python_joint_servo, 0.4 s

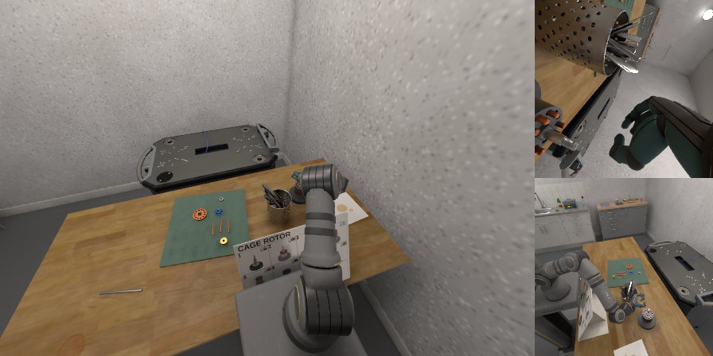R joints 18 55 -29 90 -69 -79 -23, 584 -211 200, 88 -13 -45, 20 98 10, 5, tips 15 27 91, 15 52 92, 5 36 62. Torso joints 592. Base. Camera 17 129 817, 67 -21 -71, -30 -95 0
arm.servo_j([0.316, 0.965, -0.510, 1.562, -1.209, -1.386, -0.402])
arm.gripper.move(0.005)
arm.move_thumb(0.015, 0.027, 0.091)
arm.move_index(0.015, 0.052, 0.092)
arm.move_middle(0.005, 0.036, 0.062)
torso.move(0.592)
base.move(0.000, 0.000, 0.000)

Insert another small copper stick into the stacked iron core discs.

arm.servo_j([0.315, 0.965, -0.510, 1.562, -1.208, -1.385, -0.402])
arm.gripper.move(0.004)
arm.move_thumb(0.014, 0.027, 0.090)
arm.move_index(0.015, 0.052, 0.091)
base.move(0.000, 0.025, 0.000)
